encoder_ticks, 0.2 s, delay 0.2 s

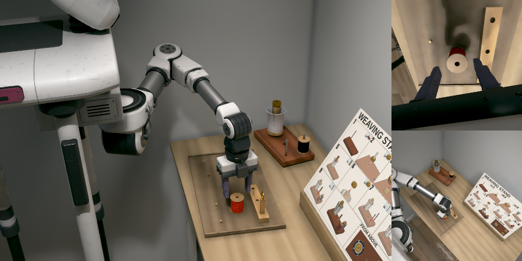R joints -67 101 97 141 88 77 9, 548 -14 925, 0 0 -100, 99 13 0, 59. Torso joints 681. Base. Camera 208 -1185 1857, 16 85 -51, 98 -21 -4
1288,3200,3149,3649,3050,2926,2153,59,681,0,0,2048

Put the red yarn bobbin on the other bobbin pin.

1301,3179,3203,3642,3104,2907,2144,59,682,0,0,2048
